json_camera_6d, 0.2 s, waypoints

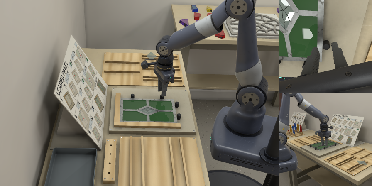R 99 -8 1562, -4 80 60, -36 -57 74, 28. Base. Camera 966, 4 -80 -60
{"arm": {"position": [0.099, -0.008, 1.562], "rotation": [-0.933, 0.185, -0.307, -0.357, -0.567, 0.742], "gripper": 0.028}, "base": [0.000, 0.000, 0.000]}

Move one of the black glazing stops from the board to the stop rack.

{"arm": {"position": [0.100, 0.005, 1.571], "rotation": [-0.933, 0.184, -0.308, -0.357, -0.568, 0.742], "gripper": 0.028}, "base": [0.000, 0.000, 0.001]}
